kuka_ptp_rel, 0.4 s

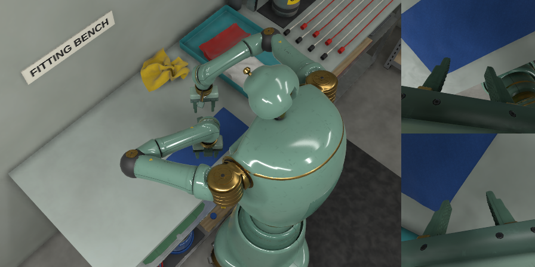R joints 90 24 -96 100 112 -95 -34, 483 -63 850, -8 5 -100, 66 75 -1, 60. L joints 88 28 -104 135 97 -102 99, 330 84 845, 3 0 -100, -67 -74 -2, 59. Torso joints 289. Base. Camera -160 648 2330, 34 -36 -87, -72 -69 1

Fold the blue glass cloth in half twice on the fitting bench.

R: PTP_REL {A1 -2.95, A2 -6.11, A3 1.73, A4 -7.01, A5 1.28, A6 -2.00, A7 -14.85}
L: PTP_REL {A1 -1.05, A2 -7.08, A3 -1.52, A4 -4.70, A5 -3.09, A6 0.62, A7 17.91}
